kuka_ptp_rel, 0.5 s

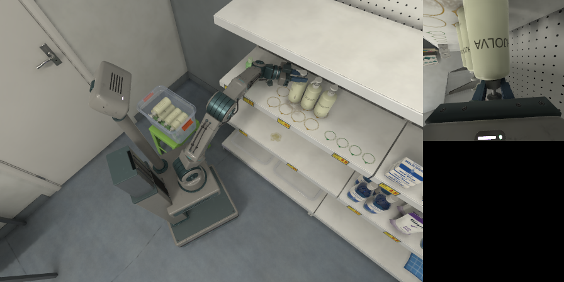R joints -4 31 27 86 73 -70 -68, 747 79 1057, 79 -60 -11, 60 80 0, 28. Torso joints 330. Base. Camera 83 -446 1890, 13 45 -88, 90 -43 -9

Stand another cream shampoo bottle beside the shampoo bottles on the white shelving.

PTP_REL {A1 9.33, A2 -7.92, A3 1.06, A4 11.94, A5 -16.35, A6 23.67, A7 11.91}
GRIP(18.5)
